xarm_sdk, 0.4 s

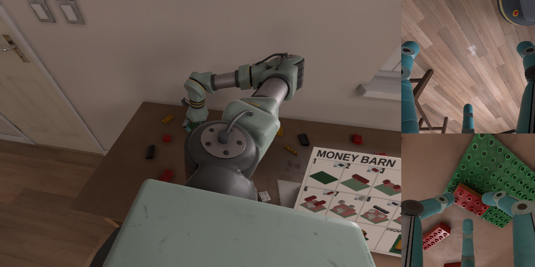R 164 -593 811, 0 0 -100, -91 -42 0, 47, tips 0 -31 147, 27 16 146, -28 16 147. L 50 607 1049, 0 0 -100, 0 -100 0, 142, tips 0 82 147, 71 -41 147, -71 -41 147. Base. Head -78 47. Camera 39 -78 1364, 14 -66 -73, -98 -21 0
right.set_servo_cartesian([164.2, -592.8, 811.3, -179.9, -0.2, -65.0])
right.set_gripper_position(282)
right.move_thumb(0.0, -30.8, 146.5)
right.move_index(27.4, 16.0, 146.4)
right.move_middle(-28.0, 15.8, 146.9)
left.set_servo_cartesian([49.7, 606.8, 1049.1, 180.0, 0.1, -0.1])
left.set_gripper_position(850)
left.move_thumb(0.0, 82.0, 146.6)
left.move_index(71.1, -41.0, 146.5)
left.move_middle(-71.1, -41.0, 146.5)
base.move(0.0, 0.0, 0.0)
head.move(-77.8, 47.2)

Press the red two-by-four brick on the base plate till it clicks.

right.set_servo_cartesian([157.7, -595.1, 813.5, -179.9, -0.1, -65.0])
right.set_gripper_position(290)
right.move_thumb(0.0, -31.3, 146.7)
right.move_index(27.6, 16.6, 146.3)
right.move_middle(-28.3, 16.1, 147.1)
left.set_servo_cartesian([49.5, 606.5, 1049.3, 180.0, 0.1, -0.1])
